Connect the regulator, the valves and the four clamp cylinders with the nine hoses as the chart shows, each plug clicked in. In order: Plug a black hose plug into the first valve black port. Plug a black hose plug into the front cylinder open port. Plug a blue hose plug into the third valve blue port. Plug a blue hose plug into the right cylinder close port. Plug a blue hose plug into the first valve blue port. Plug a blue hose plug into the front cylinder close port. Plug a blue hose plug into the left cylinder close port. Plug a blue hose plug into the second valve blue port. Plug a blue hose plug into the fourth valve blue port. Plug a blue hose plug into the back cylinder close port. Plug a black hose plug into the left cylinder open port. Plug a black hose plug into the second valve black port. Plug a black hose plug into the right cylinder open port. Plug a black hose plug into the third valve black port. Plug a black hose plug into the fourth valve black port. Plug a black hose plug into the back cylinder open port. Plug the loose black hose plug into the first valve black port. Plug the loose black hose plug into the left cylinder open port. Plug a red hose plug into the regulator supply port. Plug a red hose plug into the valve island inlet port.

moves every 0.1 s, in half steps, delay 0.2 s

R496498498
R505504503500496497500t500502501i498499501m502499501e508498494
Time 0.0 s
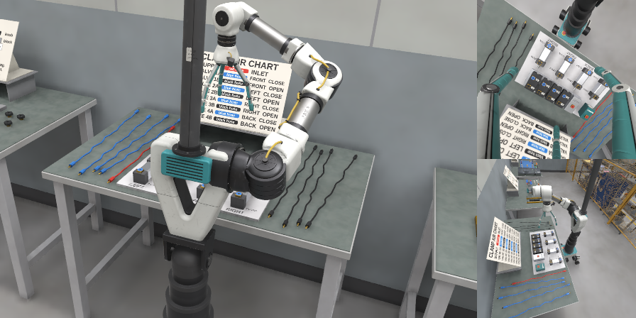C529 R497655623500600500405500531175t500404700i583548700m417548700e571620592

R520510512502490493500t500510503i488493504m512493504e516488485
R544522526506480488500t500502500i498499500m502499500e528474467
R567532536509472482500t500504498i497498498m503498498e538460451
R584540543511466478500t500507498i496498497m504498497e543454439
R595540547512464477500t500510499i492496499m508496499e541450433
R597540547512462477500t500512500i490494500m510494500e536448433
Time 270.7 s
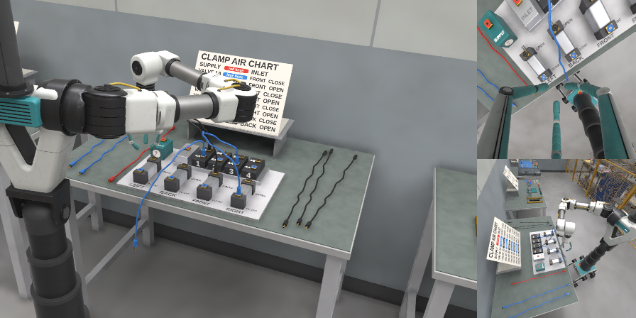C529 R429694612494600504502504400040t500474700i523513700m477513700e507628560

R470524434500548500500
R469522433501548502500
R469522433501548502500
R467522431501548502500t500501500
R467522431501548502500
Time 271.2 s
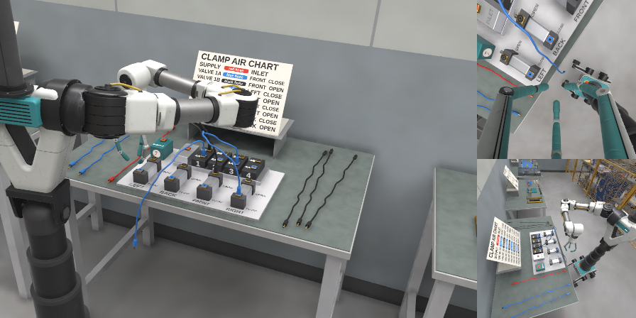C529 R423699599496600507469505405038t500474700i522513700m478513700e507632559

R467524431500548500500
R468524436500548500500e488522507
R469530440500548500500e486526509
R473540445503546500500
R478556451503544500500
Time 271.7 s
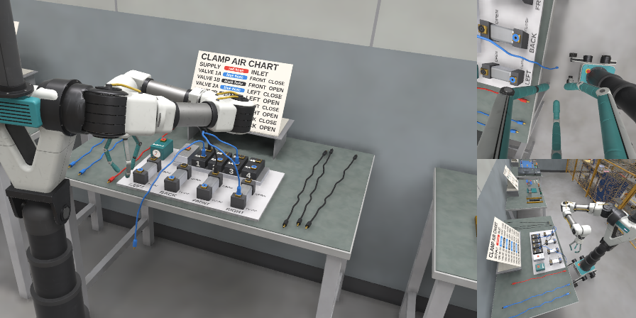C529 R417704585497600509438506421037t500475700i522513700m478513700e505637560

R485578463503540500500
R490600475503536500500
R495618484506534501500
R496628488506532501500e495566465
R497632493507532499500e492564465
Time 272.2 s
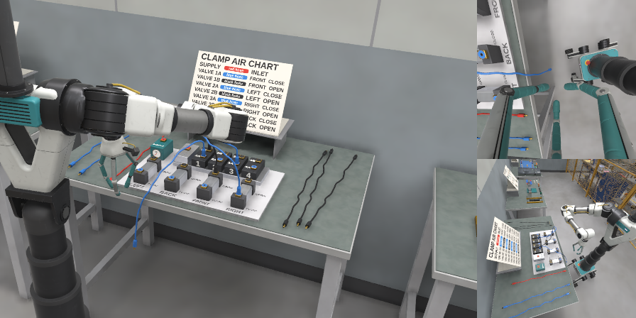C529 R414717577500599511418507444037t500475700i522513700m478513700e501647560

R495634497507532499500e488562466
R496630498507532499500e485562466
R496626495506530501500e485558466
R498616501506526501500
R502604512506522501500
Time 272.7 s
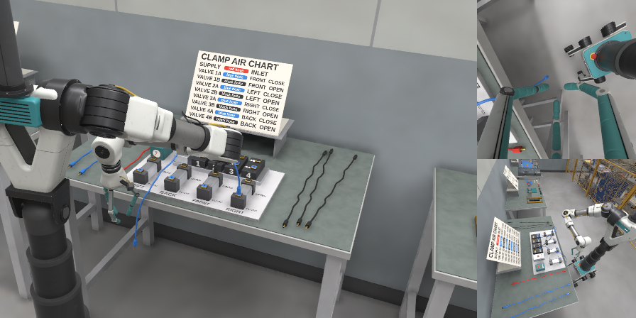C529 R414741576503599514408509463037t500475700i522513700m478512700e498661554

R505586525
R511568532503508500500
R516556541
R519548546e500498503
R517540543
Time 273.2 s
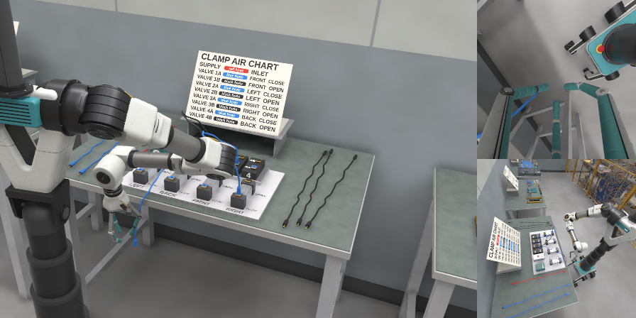C529 R414765579506598517403509479037t500475700i522513700m478512700e494670550

R515530534
R509518521
hold
hold
hold
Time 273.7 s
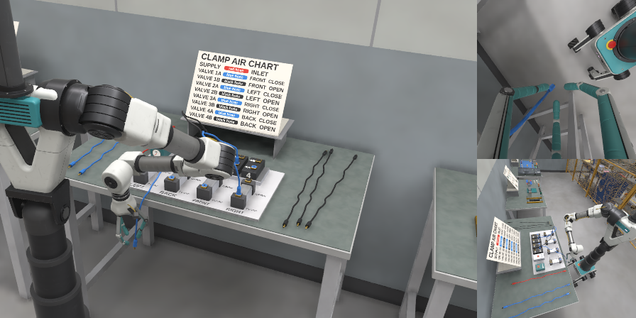C529 R418774587506598517403509479037t500475700i522513700m478512700e494670551

hold
hold
hold
R499500498
hold
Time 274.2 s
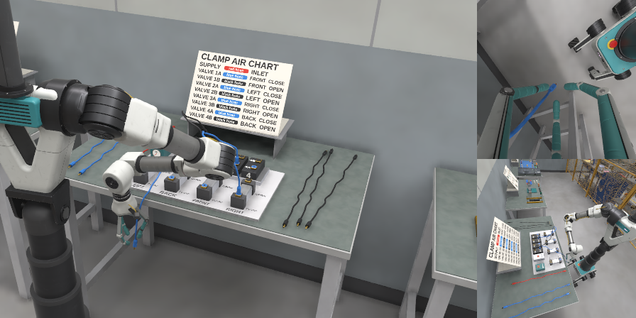C529 R418774587506598517403509479037t500475700i522513700m478512700e494670551

hold
hold
hold
hold
hold
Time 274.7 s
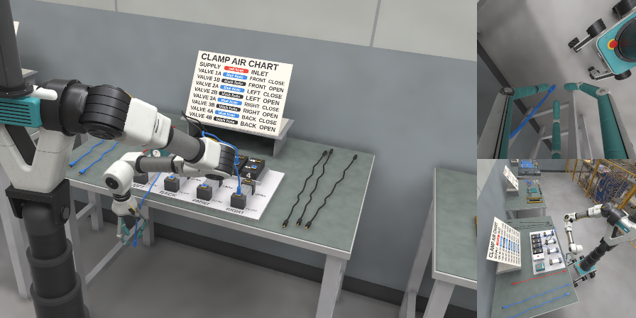C529 R418774587506598517403509479037t500475700i522513700m478512700e494670551

R497498500
hold
hold
R500502503t500501500i499499500m501499500
R502506509t500502500i498499500m502499500
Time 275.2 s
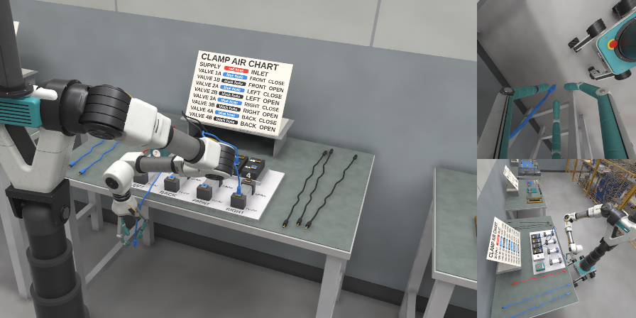C529 R418774587506598517403509479037t500475700i522513700m478512700e494670551

R503514516t500505499i495497499m505497499
R505518519t500502500i498499500m502499500
R504520520t500503499i496498499m504498499
R505522519t500507498i491495497m508495497
R504518517t500501500i498499500m501499500
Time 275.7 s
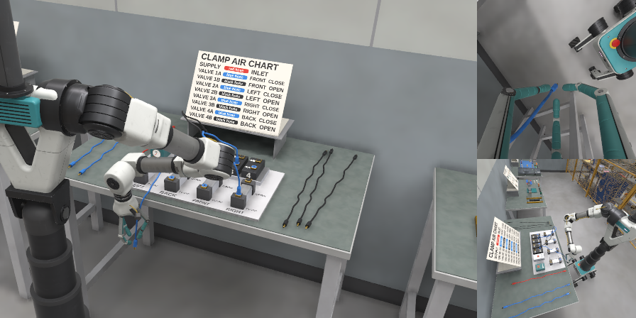C529 R419776589506598517403509479030t500479699i519511699m481510699e493671551

R506516513t500505499i493496498m507496498
R502510509t500498501i503502502m498502502
R501506504t500503500i496498500m503499500
R498502501t500498501i504502502m496502502
R498500501
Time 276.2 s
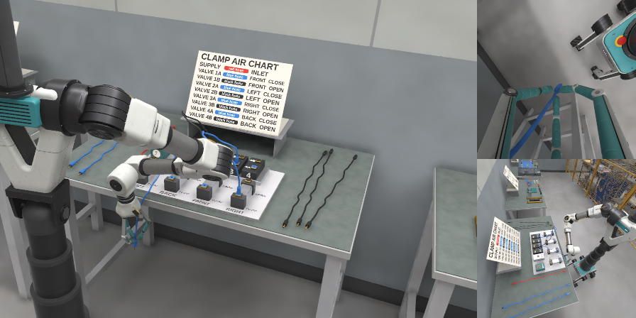C529 R420780593506598517403509479016t500484698i512507698m488507697e492672551

hold
Ri501500500m500501500
hold
Rt500504500i495498500m504498500
hold
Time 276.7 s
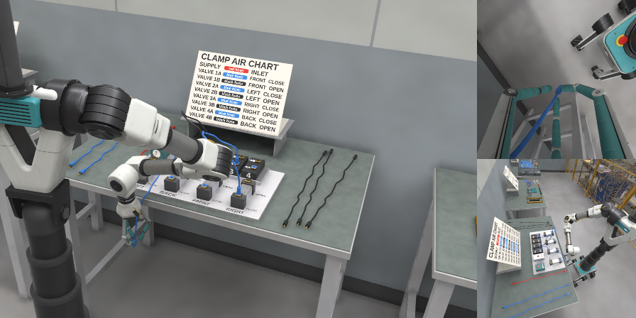C529 R420781594506598517403509479022t500483699i515509700m485509699e492672552

Rt500504500i496498500m504497500
Rt500504500i496497500m504497500
Rt500504500i496497500m504498500
Rt500504500i496497500m504498500
Rt500504498i494496497m506496497
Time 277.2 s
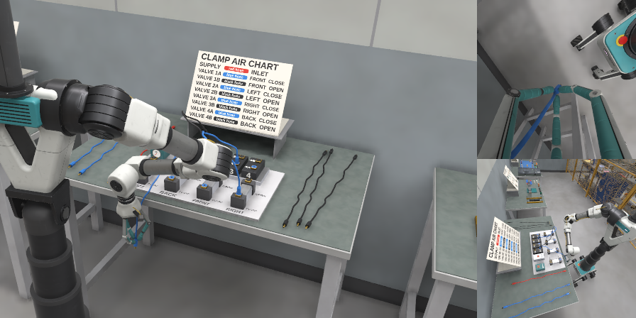C529 R420781594506598517403509479012t500487699i510506700m489506699e492672552

Rt500507498i490495496m510494496
hold
hold
R496486495
R497470493
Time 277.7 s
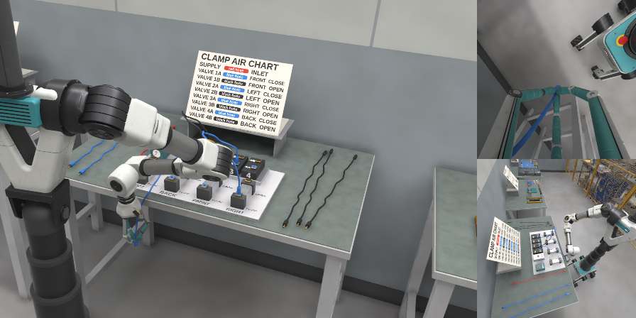C529 R420781594506598517403509479003t500491699i505503699m493505699e492672552

R494444487e518476501
R495426481e524470501
R493414475e525466503
R491412473
R493406475
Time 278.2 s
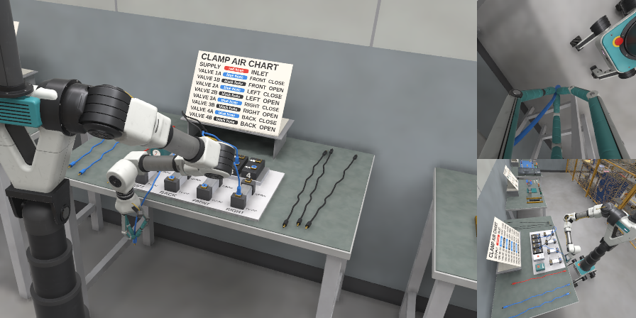C529 R420774592506598517403509479003t500491699i505503699m493505699e494669552

R494400477499498498500
R498392478499494498500e527456504
R502382480500490497500e529448507
R505372483500488497500e529440510
R507366484499488496500e527438511
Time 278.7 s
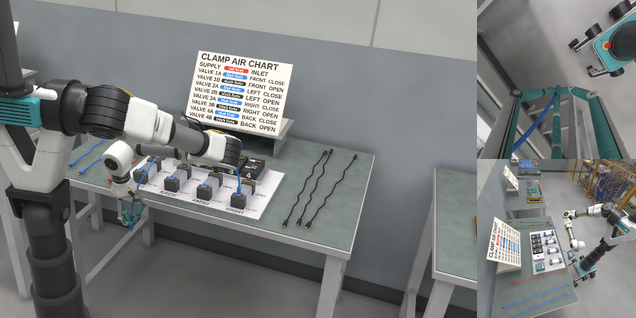C529 R419755587506598517403509478003t500491699i505503699m493505699e499663552

R507364484497488497500e526436513
R506364482497486497500
R512368483497486497500
R518370488499484496500
R537386498499482496500
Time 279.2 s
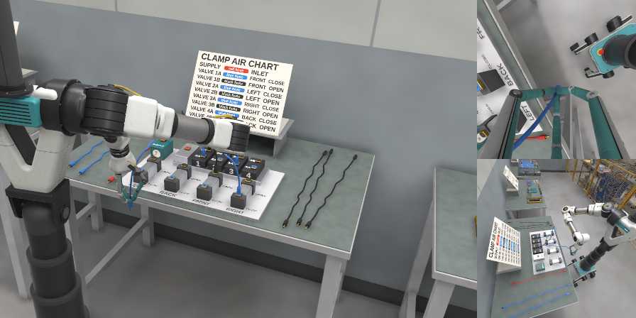C529 R421728584505598518405511470003t500491699i505503699m493505699e504651555

R557404510499478496500
R582424521499472496500t500506498
R599436530499470496500e566424397
R608448538501470494500e562430388
R610458540501472494500
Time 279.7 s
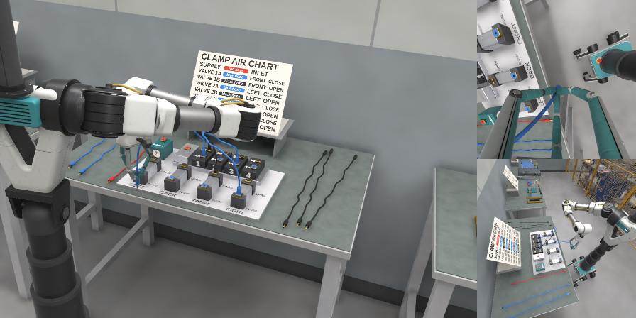C529 R429705584505598518411513457003t500491699i505503699m493505699e511637550

R604474542499478496500
R597488540500486497500
R587500538
R579508534
R575512532
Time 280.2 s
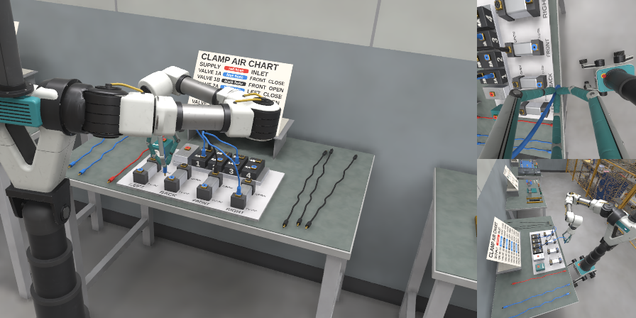C529 R452698593505598518421515441003t500491699i505503699m493505699e521626530

R575514532
R575514532
R572516529
R560518521
R548520512
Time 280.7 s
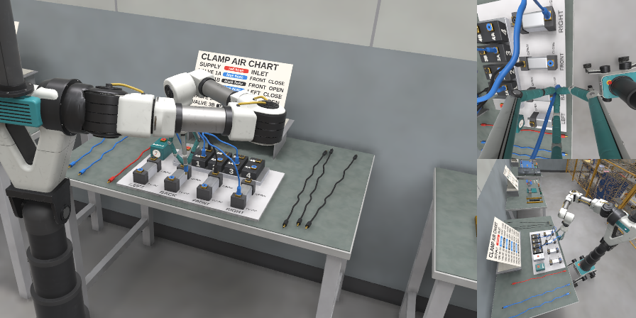C529 R468701600505598518421515440003t500491699i505503699m493505699e524624521

R541520506
R537520504
R531518500
R523514500
hold
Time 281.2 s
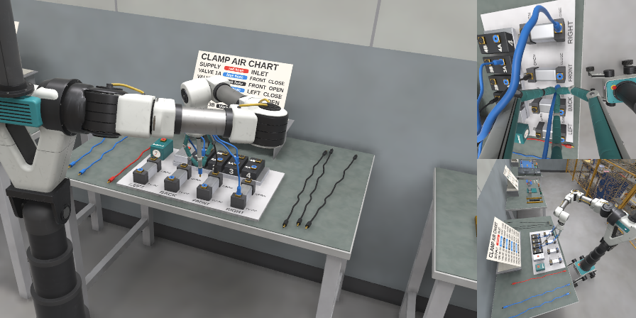C529 R479705603505598519421515440003t500491699i505503699m493505699e524624516

R503502497
hold
hold
hold
R495504497498500501500
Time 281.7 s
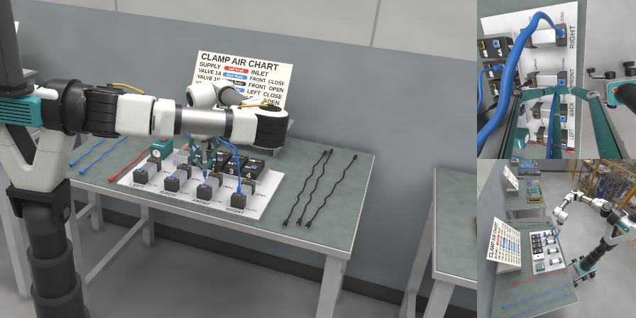C529 R483707603505598519421515441003t500491699i505503699m493505699e525624515

R496512495497500503500
R495516494
R496518495497500503500
R495514497
R495512497
R494506499
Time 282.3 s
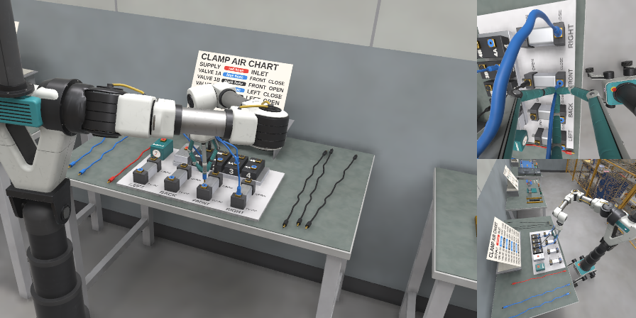C529 R482710603504598517421514440003t500491699i505503699m493505699e525625515

R496502498
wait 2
R499498498
R502498499
R502500499
R500502500
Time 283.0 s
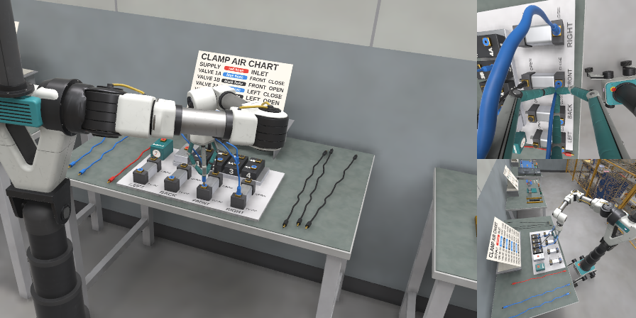C529 R482712602503599517421513440003t500491699i505503699m493505699e524625515

R497504500
R497506500
R497506500
R497506500
hold
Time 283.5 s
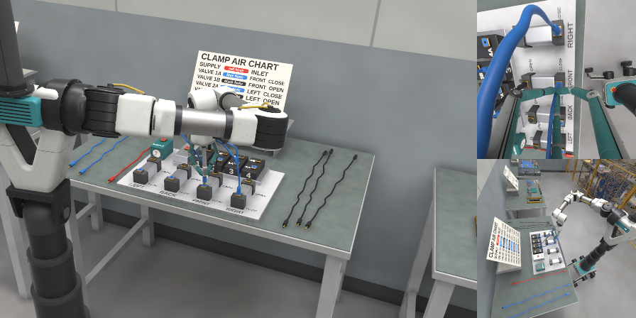C529 R483713603503599517421513440003t500491699i505503699m493505699e524625515

hold
hold
R500500500496500501500
R498500501488500502500t500504499i496498499m505496498
R500500503484500503500t500499500i502501500m500499500
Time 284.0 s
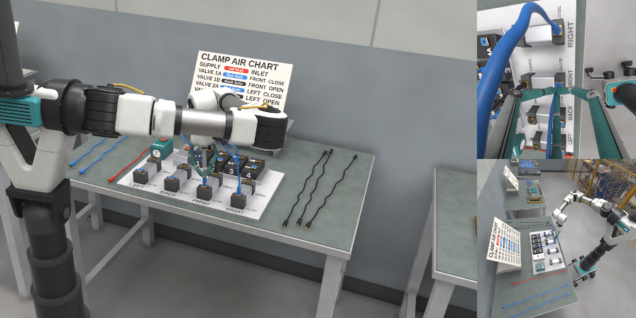C529 R482714603503599517421513440003t500491699i505503699m493505699e524626516

R500500503483500504500t500496500i506504501m496501500
R500500503i506504501m496502500
R500500500493500501500t500497500m496502500
Rt500499500
hold
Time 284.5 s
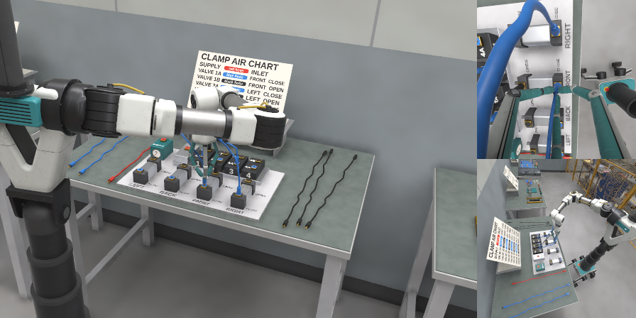C529 R483714603501600508421506439011t500487699i510506699m490506699e523627520

R497496500m501499500
Rt500502500i497499500m502499500
Rt500504500i496497500m504498500
Rt500504500i496497500m504498500
Rt500504500i496497500m504497500
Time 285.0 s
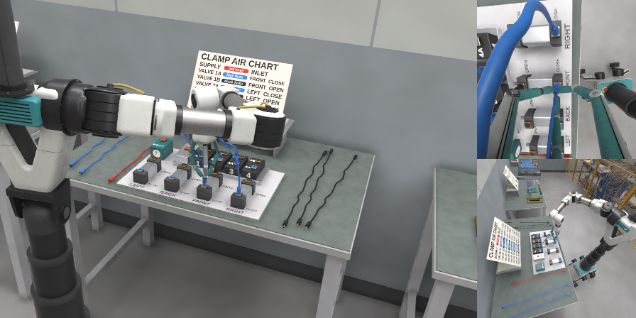C529 R483714603502600507421505439012t500488699i510506700m489507699e523628521

Rt500499500i495498500m499500500
R497502497t500505498i494497497m506496497
R497506497t500508497i490495495m511493495
R497508497m511494496
R496510498
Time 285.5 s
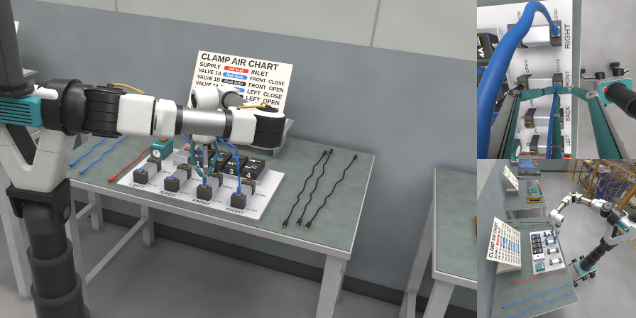C529 R483714603502600507421505439005t500490699i505503699m491506699e523628521

R496512498
R496516498
R497516497
R497520497e500498500
R499524498
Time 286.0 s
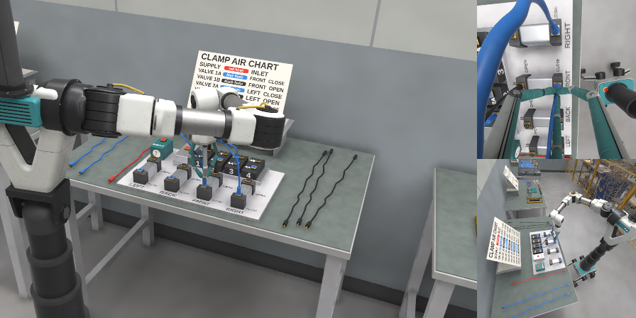C529 R483715603502600507421506439004t500491699i505503698m491506699e523628521

R500526500
R500526500
hold
hold
hold
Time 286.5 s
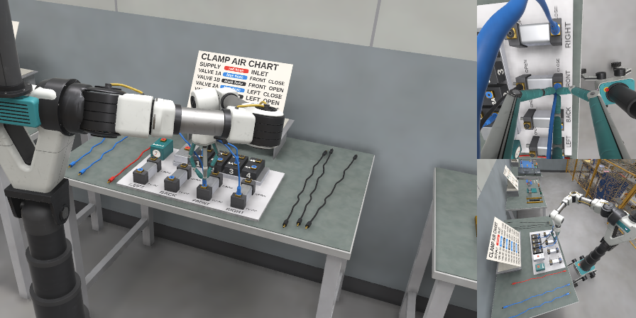C529 R483716603502600508421506439004t500491698i505503698m492507699e523627522

R500524497
R500526497
R499528496
R499530496
hold
R500528497
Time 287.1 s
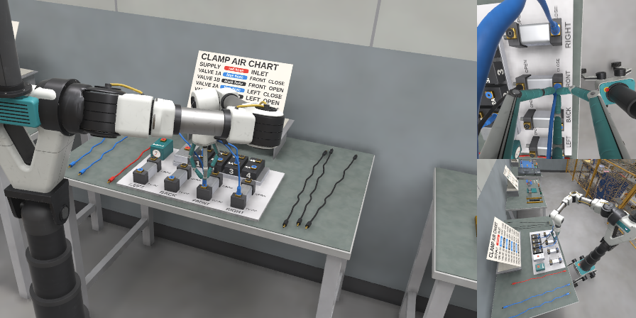C529 R483716603502600508421506439004t500491698i505503697m492507699e523627521

hold
hold
R499520498
R497514497
R497508497
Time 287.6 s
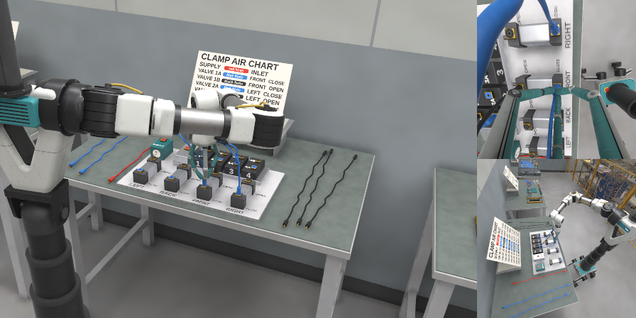C529 R483716603502600508421506439005t500490699i504502697m492508699e523627521

R497504497
R497498497
R496492498
hold
R496494498
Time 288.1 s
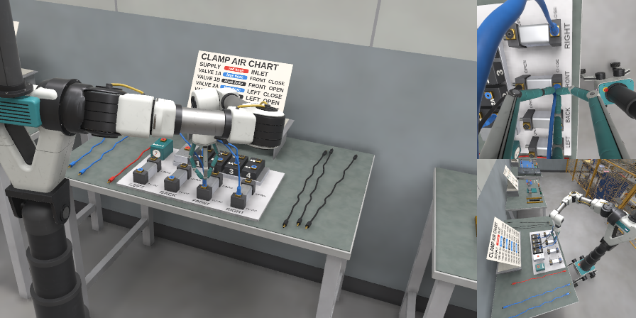C529 R483716603502600507421506439004t500490699i504502697m492508699e523627521

Ri493496498
hold
Rt500508498i492495497m510491496
Rt500509497i490494496m511490495
Rt500510496i489494495m512489494
R497498500t500512496i488493495m514489494
R497500500i486492494m515488493
R498502501t500513496m516488493
R498504501t500508497i492495496m511490495
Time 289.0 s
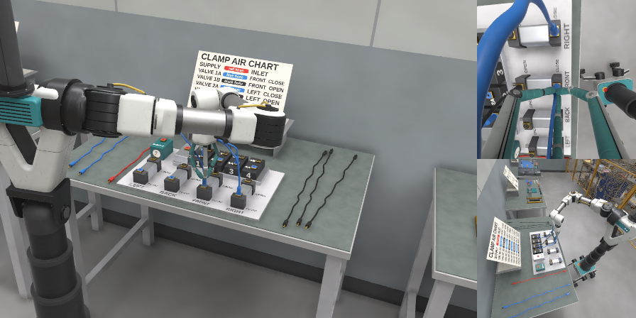C529 R483715603502600507421505439003t500491699i504502698m492508700e523627521

R498502504t500500499i502501499m501496498
R498496504t500494501i509505501m495499500
R499488506t500494501i510506502m494500500
R500486503t500494501i509505502m493500501
Rt500498500i503502500
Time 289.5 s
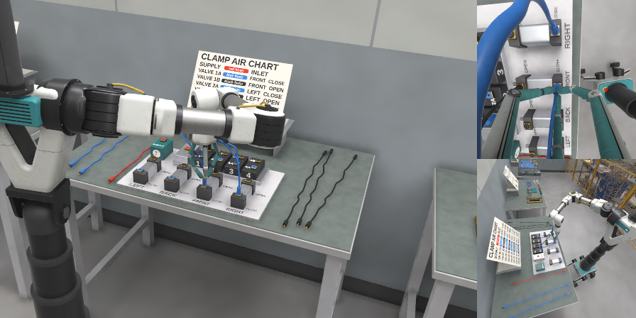C529 R483715603502600507421505439011t500487699i509505699m490507699e523627522

Ri499500500m499500500
Rt500501500
Rm501500500
hold
hold
hold
